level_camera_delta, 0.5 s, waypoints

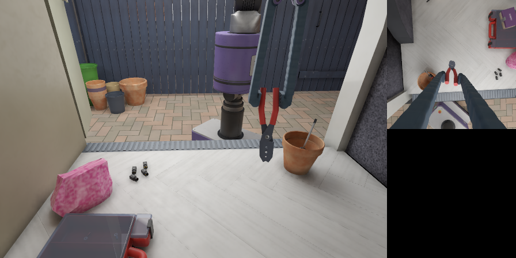R 229 226 612, -1 100 -2, -99 -1 13, 57. Camera 1043, 0 47 88, 100 0 0

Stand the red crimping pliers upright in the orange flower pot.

R655462612502520499495
